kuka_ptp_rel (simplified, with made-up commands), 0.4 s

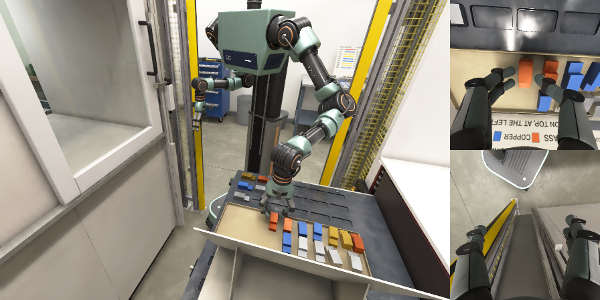R joints -40 -8 137 -6 -96 -37, 206 -222 115, 0 0 -100, 85 52 0, 126, tips 0 -75 146, 12 74 147, -12 74 147. L joints -10 44 90 45 -80 -57, 366 484 64, 0 -1 -100, -55 83 -1, 31, tips 0 25 145, 12 -24 146, -12 -24 147. Torso joints 846. Base. Camera 833 766 620, -55 -66 -51, -78 63 2

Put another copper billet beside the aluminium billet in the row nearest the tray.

R: PTP_REL {A1 0.01, A2 -0.05, A3 -0.01, A4 -0.05, A5 -0.01, A6 -0.04}
L: PTP_REL {A1 1.25, A2 -2.93, A3 -3.11, A4 -2.93, A5 0.90, A6 -2.56}
L: GRIP(31.2)
